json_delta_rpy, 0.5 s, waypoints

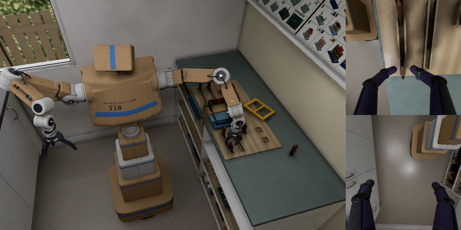R 255 -381 268, 0 0 -100, 0 100 0, 126, tips 0 -74 146, 0 74 147. L 328 592 74, 0 0 -100, 1 100 0, 29, tips 0 23 146, 0 -22 146. Base. Camera 1192 -23 1390, -67 18 -72, 27 96 -1

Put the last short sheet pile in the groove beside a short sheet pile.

{"right": {"position": {"x": -0.1, "y": 0.0, "z": 0.0}}, "left": {"position": {"x": 0.0, "y": -0.1, "z": 0.0}, "rotation": {"roll": 0.0, "pitch": -0.1, "yaw": 0.0}, "grip": 0.14, "thumb": {"thumb_x": 0.0, "thumb_y": -6.9, "thumb_z": 0.0}, "index": {"index_x": 0.0, "index_y": 6.4, "index_z": 0.0}}}
